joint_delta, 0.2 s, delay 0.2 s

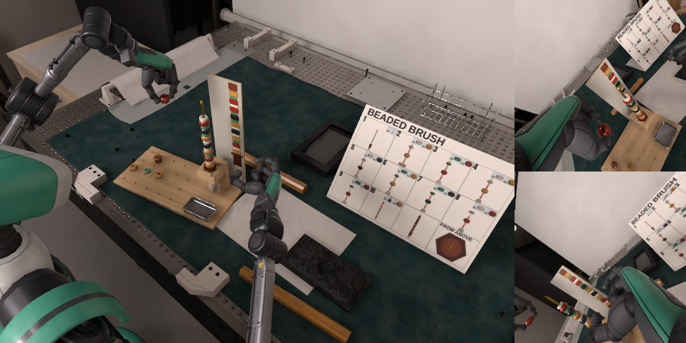R joints 60 76 -41 117 -48 13 -138, 568 -154 1075, 13 99 0, 99 -13 0, 28, tips 16 17 107, 16 77 108, 6 44 74, -10 40 66, -22 39 60. L joints 120 31 -57 89 76 -105 41, 548 94 1165, -1 0 -100, -98 22 1, 11, tips 15 -28 124, 15 -65 126, 7 -45 63, -10 -42 56, -22 -42 51. Torso joints 153. Base. Camera 116 -598 1706, 52 47 -72, 66 -75 -1

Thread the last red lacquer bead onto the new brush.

R493496501497502500493500t500500500i500500500m500500499r500500500l500500500 L560366458334455506523489t501489498i502511497m500500500r500500501l500500500 T503 B500500500
